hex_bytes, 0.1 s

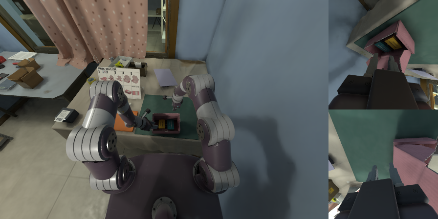R 80 712 531, -8 98 18, 11 19 -98, 34. L -71 721 371, 55 79 27, -58 13 80, 31. Base. Head 0 54. Camera 1627, 0 81 58, 100 0 0

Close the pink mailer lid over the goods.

8C082F7EE83B74B77D71D87686779B83281999E762800800800800800
